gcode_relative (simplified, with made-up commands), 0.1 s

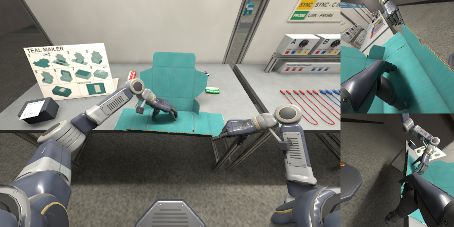R 389 -256 890, 3 14 -99, 13 98 14, 72, tips 15 -12 123, 15 105 124, 6 43 74, -10 40 66, -22 39 60. L 531 32 876, 1 -3 -100, -4 100 -3, 96, tips 15 9 122, 21 -104 125, 4 -106 126, -12 -107 121, -28 -104 102. Base. Head 0 49. Camera 109 0 1399, 66 0 -75, 0 -100 0

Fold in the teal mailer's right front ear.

T1 G91 G1 X1.8 Y12.5 Z-0.2 A0.0 B0.0 C0.5 S71.9
T2 G91 G1 X0.0 Y0.0 Z0.0 A0.0 B0.0 C0.0 S95.7
